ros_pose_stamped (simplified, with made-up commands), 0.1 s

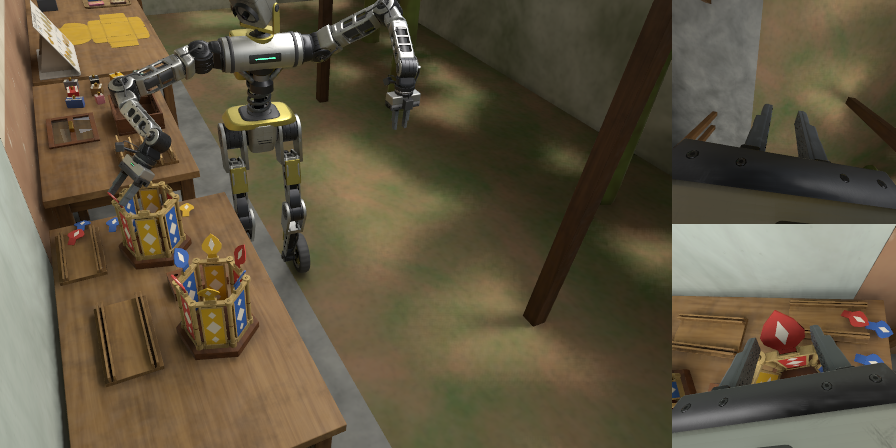R 497 -563 253, 29 -69 -66, -92 -39 0, 64. L 452 393 340, 1 0 -100, -7 100 0, 30. Base. Camera 1920 -434 1233, -72 30 -63, 34 94 5
right_pose: {position: {x: 0.4968, y: -0.5628, z: 0.2528}, orientation: {x: 0.760, y: -0.505, z: 0.341, w: 0.228}}
right_gripper: {position: 0.0640}
left_pose: {position: {x: 0.4521, y: 0.3930, z: 0.3396}, orientation: {x: -0.035, y: 0.999, z: 0.001, w: 0.004}}
left_gripper: {position: 0.0296}
base: {forward: 0.0000, left: 0.0000, turn_left: 0.000}

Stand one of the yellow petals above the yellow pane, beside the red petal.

right_pose: {position: {x: 0.4948, y: -0.5566, z: 0.2628}, orientation: {x: 0.760, y: -0.505, z: 0.340, w: 0.228}}
left_pose: {position: {x: 0.4521, y: 0.3931, z: 0.3396}, orientation: {x: -0.035, y: 0.999, z: 0.001, w: 0.004}}
